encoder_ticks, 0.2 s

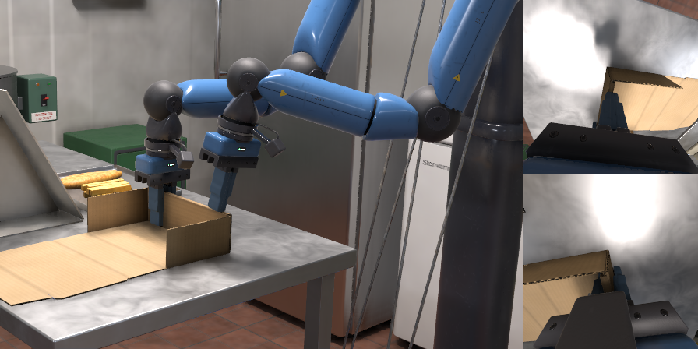R joints -8 19 72 0 -91 81, 542 -153 19, 1 0 -100, -96 -28 -1, 14. L joints -27 12 93 -1 -93 -47, 498 0 85, 19 -9 -98, 95 28 16, 0. Torso joints 819. Base. Camera 1125 1331 512, -46 -85 -25, -89 46 4
1962,2260,2870,2048,1017,2970,14,1736,2186,3101,2040,992,1515,0,819,0,0,2048

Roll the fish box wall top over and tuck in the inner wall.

1965,2270,2838,2050,1031,2964,10,1743,2188,3052,2054,1028,1507,0,817,0,0,2048
